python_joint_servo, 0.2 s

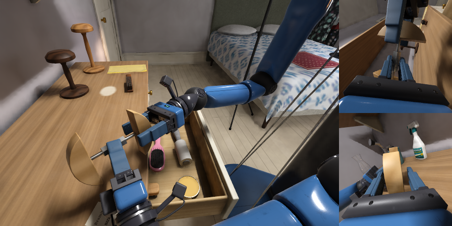R joints -20 7 92 61 -20 133, 635 56 292, 80 60 0, 59 -78 -23, 62. L joints 9 32 44 107 -82 -20, 676 99 289, 35 -90 25, 15 -20 -97, 21. Torso joints 632. Camera 587 328 560, -9 -78 -61, -99 11 1
right.servo_j([-0.349, 0.124, 1.613, 1.073, -0.341, 2.328])
right.gripper.move(0.062)
left.servo_j([0.163, 0.561, 0.774, 1.863, -1.436, -0.353])
left.gripper.move(0.021)
torso.move(0.632)

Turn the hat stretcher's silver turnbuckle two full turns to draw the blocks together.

right.servo_j([-0.349, 0.121, 1.615, 1.075, -0.341, 2.326])
right.gripper.move(0.024)
left.servo_j([0.163, 0.560, 0.777, 1.865, -1.436, -0.352])
left.gripper.move(0.010)
